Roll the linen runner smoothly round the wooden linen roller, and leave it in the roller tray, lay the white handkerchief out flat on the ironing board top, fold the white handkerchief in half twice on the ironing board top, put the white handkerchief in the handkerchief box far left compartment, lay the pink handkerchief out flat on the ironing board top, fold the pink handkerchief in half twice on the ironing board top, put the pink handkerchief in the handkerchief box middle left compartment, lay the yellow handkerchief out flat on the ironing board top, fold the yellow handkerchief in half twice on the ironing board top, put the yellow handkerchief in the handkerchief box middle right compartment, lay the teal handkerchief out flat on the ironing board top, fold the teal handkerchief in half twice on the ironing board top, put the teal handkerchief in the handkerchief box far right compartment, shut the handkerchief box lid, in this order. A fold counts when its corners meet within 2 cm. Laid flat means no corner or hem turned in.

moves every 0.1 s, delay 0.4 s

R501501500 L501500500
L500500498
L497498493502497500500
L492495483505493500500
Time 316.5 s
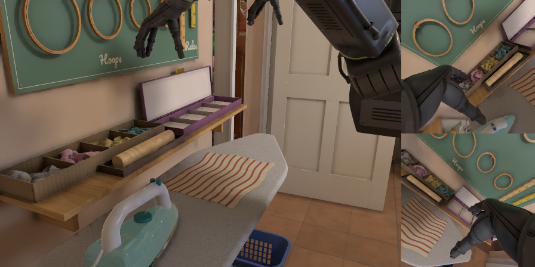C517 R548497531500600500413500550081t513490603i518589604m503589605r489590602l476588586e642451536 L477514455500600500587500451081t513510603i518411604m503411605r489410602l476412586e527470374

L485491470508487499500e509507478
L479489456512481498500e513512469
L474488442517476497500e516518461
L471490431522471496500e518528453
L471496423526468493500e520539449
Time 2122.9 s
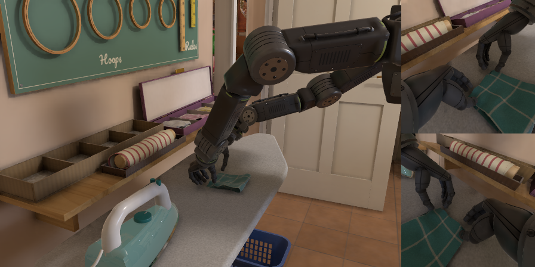C517 R511612516501590457400504508021t513523604i518556605m503556605r490557602l476558592e606554550 L505612496533591524570493429021t513477604i518444605m503444605r489443602l477442592e534513432

R500491501505502503500t500498500r500502500 L498491501500499507500t500502500i500498500m500498500r500499500l500498500
R500487501507504505500i500501500m500501500 L498487500501499509500
R500485500508504506500t500498500i500501500m500502500l501502500 L498484499501499510500t500502500m500498500r500498500
R501484500509505507500i500501500 L499483497501499510500i500499500
R502484499509505506500i500502500r500501500 L499482495501499511500
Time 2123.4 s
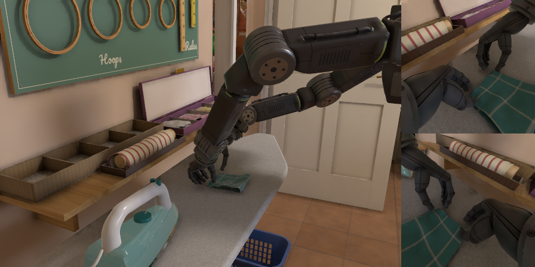C517 R511612517500591458400504509022t512522604i518557605m503557605r490557603l476559592e606554551 L504611496532591524571494429022t513478604i518443605m503443605r489443602l477441592e534513431

R504485497508506505500i500501500l500501500 L498483492500500509500
R507485495507507504500t500499500i500501500m500501500 L498483488499501508500
R511486491507508503500e506505503 L498482483498502507500
R515486487507509502500t500498500i500501500m500501500r500501500l500501500 L500482478497503506500
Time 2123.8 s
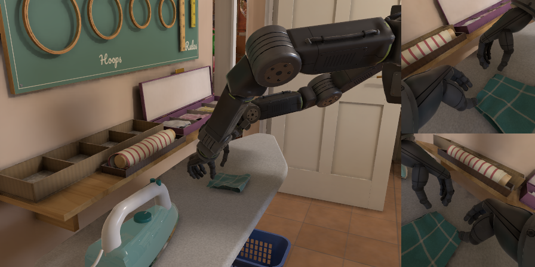C517 R510608517494593465401498512025t512520604i518558605m503559605r490559603l477560592e607555553 L503607496523594525571501430025t512480604i518442605m503441605r489441602l476440592e535513425

R519487482507509502500 L502482472497503506500
R522487479507509502500i500501500m500501500l500501500 L503483468497503506500
R524490478507509502500 L503485467497503506500
R525492478507509502500t500499500i500501500m500501500r500501500l500501500 L503486468497503506500
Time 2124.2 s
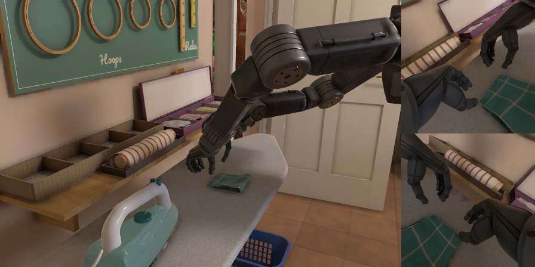C517 R512603516487596474402492519027t512520604i518559605m503560605r490560603l477561592e609556554 L502602493515596525571507430026t512480604i518441605m503441605r489441602l476440592e537512417

R524496478507508501500i500501500l500501500 L503487469497503505500
R522498478506508501500t500498500i500502500m500501500r500502500l500502500 L504488470497503505500
R522500478505507500500m500501500 L505489470498503505500
R521500478505507500500m500502500r500502500l500502500e500506486 L506490470498503505500
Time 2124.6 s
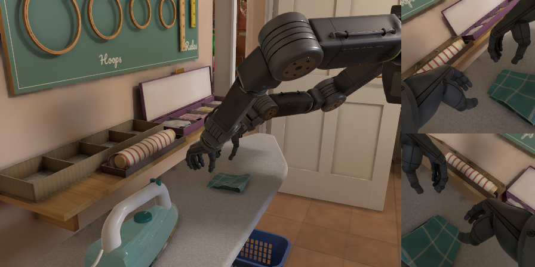C517 R517599511483597482404488527030t512518604i518560605m503561605r490560603l477562592e612559553 L502597484509597521568510427026t512480604i518441605m503441605r489441602l476440592e539507408

R522501478505507499500i500501500e497502488 L508490469498503504500
R520501477505506500500e492496491 L509491470498503504500
R515502483504505500500e486487499 L508494478
Re481479508 L506497488499502502500
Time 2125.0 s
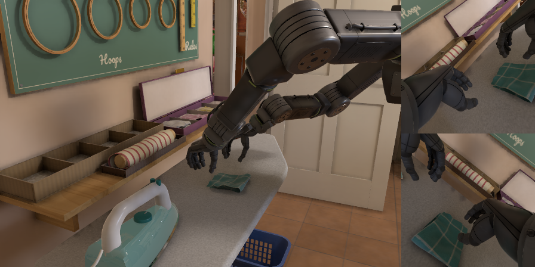C517 R524598505481598490407485534032t512517604i518562605m503562605r490562603l477564592e614563549 L502593474504598518565512425026t512480604i518441605m503441605r489441602l476440592e543503400

Re477472514
R505500492500500499500t500499500i500501500l500501500e465452515 L503499495499501501500
R511501487501502499500e450427507 L505496487499502502500
R514502487503504499500e451424497 L507495483499502503500
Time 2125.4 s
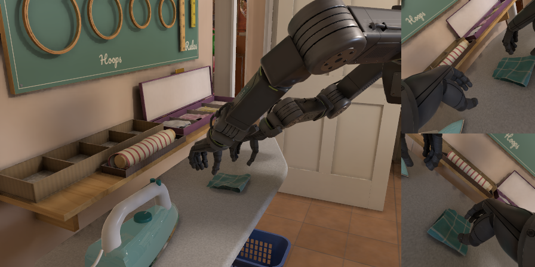C517 R530598498480598497410483540034t512516604i518563605m503563605r490563603l477565592e612562546 L504590465500599517563513423026t512480604i518441605m503441605r489441602l476440592e549503391

R512504495e466443493 L506496485
hold
R503501503
hold
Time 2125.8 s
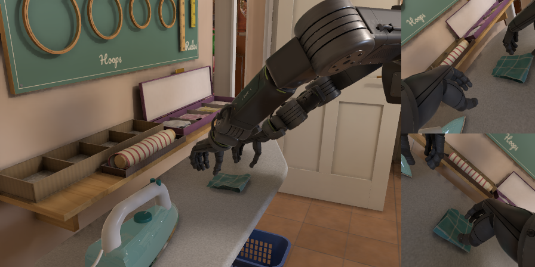C517 R531598495480598497410483541035t512516604i518564605m503563605r490563603l477566592e602550550 L505589463499599516561513422026t512480604i518441605m503441605r489441602l476440592e551503389

hold
hold
hold
L502500500
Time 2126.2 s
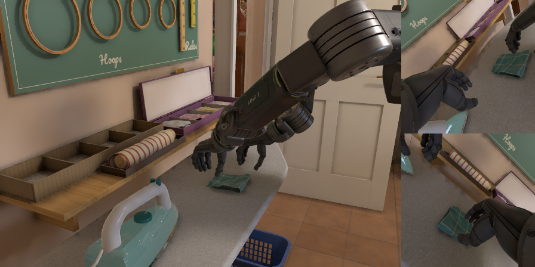C517 R534599493480598501412482543035t512516604i518564605m503563605r490563603l477566592e594536548 L506588459497599515560514421026t512480604i518441605m503441605r489441602l476440592e554504385

L502500501
L503500501
hold
hold
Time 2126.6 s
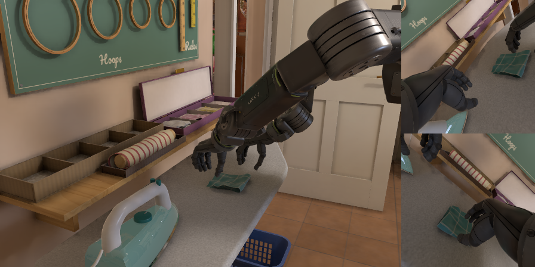C517 R534599493481598501412482543035t512516604i518564605m503563605r490563603l477566592e594536548 L506588459497599515560514421026t512480604i518441605m503441605r489441602l476440592e554504385

hold
hold
R499508501500500498500t501499500m500501500r500501500l500501500e503509498
R497516501499501496500t501498500i500501500m500502500r500502500e506517496 L501500500
R496522502498501494500l500501500e510524494
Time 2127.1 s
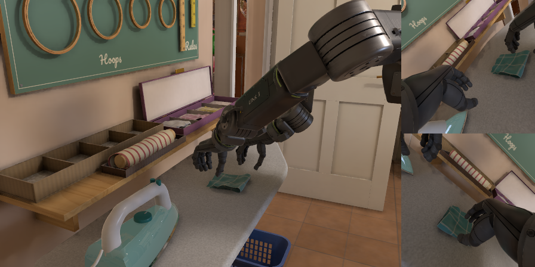C517 R534599493481598501412482543035t512516604i518564605m503563605r490563603l477566592e594536548 L506588459497599515560514421026t512480604i518441605m503441605r489441602l476440592e555504384

R496523502498501494500t500498500i500502500m500502500r500502500l500502500e511525494
R497523503498501493500e511523494
R499522503498501494500l500501500e509520494
R499520503e509517494
R500519503500500499500e509516495
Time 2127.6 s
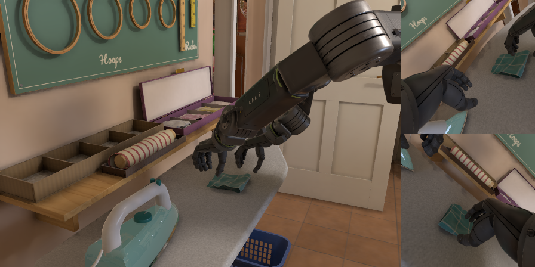C517 R533602493484599501411486544038t513514604i518564605m503565605r490565603l477567592e595540547 L506588459497599515560514421026t512480604i518441605m503441605r489441602l476440592e555505384

R500517503501500502500e509515494
R501516502502500503500e509515494
R501514501502500504500e508514494
R501512500e508513494
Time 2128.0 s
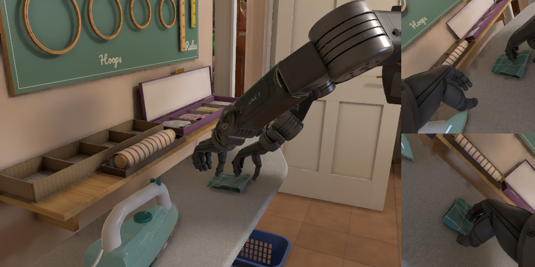C517 R532610494492600498411493545040t513513604i518566605m503566605r490566603l477568592e599547544 L506588459497599515560514421026t512480604i518441605m503441605r489441602l476440592e555505384

R501508500501500503500
hold
hold
hold
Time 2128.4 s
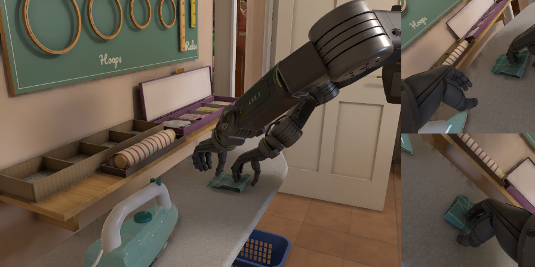C517 R532614495490599500411491545040t513513604i518566605m503566605r490566603l477568592e601551543 L506588459497599515560514421026t512480604i518441605m503441605r489441602l476440592e555505384

hold
R499503500t500502501i500497500m500497500r500497500l500498500
R497503500t500503500i500499500m500499500r500494500l500494500e503505496
R497503501500501501500t501509499i500496499m500498499l500494500e504507495
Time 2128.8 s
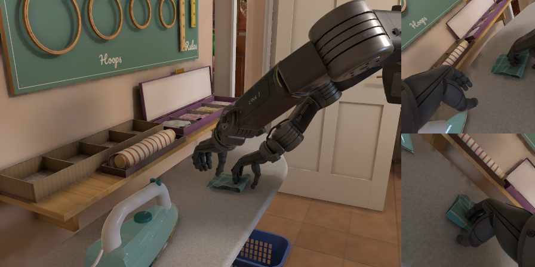C517 R532616495487599501411488545040t513513604i518566605m503566605r490566603l477568592e602553542 L506588459497599515560514421026t512480604i518441605m503441605r489441602l476440592e555505384

R497503502t502513498i500494499m500497499r500496499l500495500e506508496
R497503502501501502500t502517497i500492499m500496499e506508496
R497502502t501511498r500498500l500498500e505507497
R498500502500500500500t501510498i500494499m500495499r500496500l500496500e503504498
R499498502498500497500t500508498i500494499m500494499r500495500l500496500
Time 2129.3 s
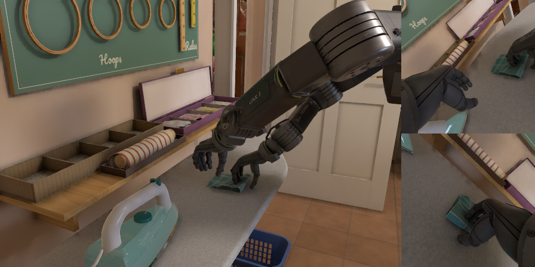C517 R531616494487599500411488545035t512516604i518563605m503564605r490561603l477563592e603554541 L506588459497599515560514421026t512480604i518441605m503441605r489441602l476440592e555505384

R498498503497500496500t500507498i500494499l500496500
R498498503497499494500t500505499m500496500r500496500l500496500
R498499503497499494500t500504499i499496499m500496500r500497500l500496500
R498499502496499493500t500504499r500497500
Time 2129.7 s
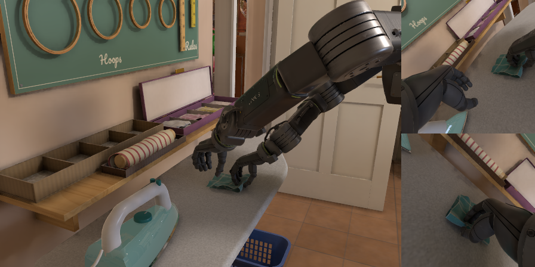C517 R530616495487599501412488546013t514531601i518555604m503559604r490557602l477559592e604556540 L506588459497599515560514421026t512480604i518441605m503441605r489441602l476440592e555505384

R498499501496500493500t500505499i500496500m500497500r500497500l500497500
R498499501496500493500i500496500m500497500r500497500
R499500501496500493500t501506498i500495499r500497500l500498500
R499501501496499493500t501507497i500494498m500497499r500497500l500497500
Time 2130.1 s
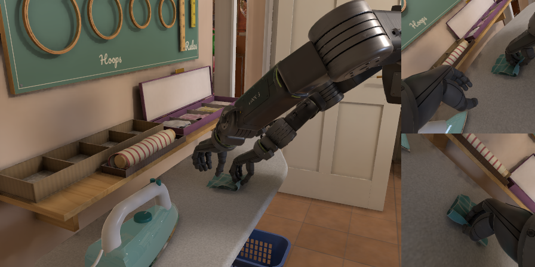C517 R529616496493600498411494545003t514536600i517550603m503553604r490553602l476554592e604555541 L506588459497599515560514421026t512480604i518441605m503441605r489441602l476440592e555505384

Rt501508497i500494498m500497499r500497500
hold
hold
Rm500497500l501499500
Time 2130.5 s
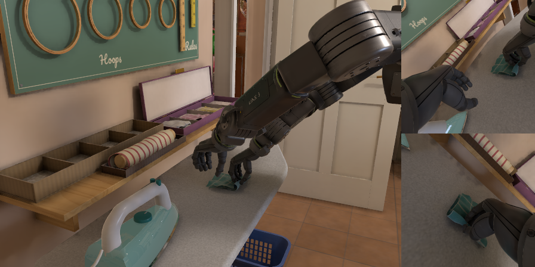C517 R528615496500600493411503545002t513536601i517549604m503551604r490550602l476551592e603554540 L506588459497599515560514421026t512480604i518441605m503441605r489441602l476440592e555505384

Rt501509497r500499500
Ri500494498
Ri500493498m500497499r500498500l500499500
Rt501510496m500496499
Rl500499500
Ri499493498l500499500
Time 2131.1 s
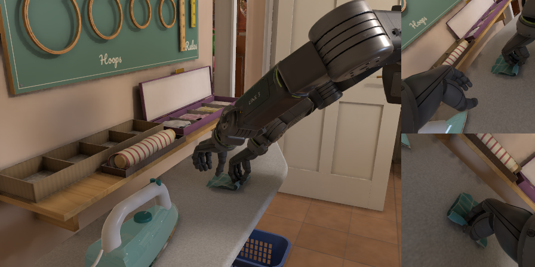C517 R528615496504600492411507544001t513536602i518549604m503550605r489547602l477548592e602554540 L506588459497599515560514421026t512480604i518441605m503441605r489441602l476440592e555505384

Rt501511496r500499500l500499500
Ri499492498l500499500
Rm501496498r500498500l500499500
Rt502512495i500492497l500499500
Ri500492497m501495498l500499500
hold
Rm500496499
Rt501513495
hold
Ri499492497m500496498r500499499l500499500
Ri499491497r500498499
Rm500495498
Rr500499500
R501499500501501501500t502514494
R501496500503501504500r500499500
R500493500505501507500
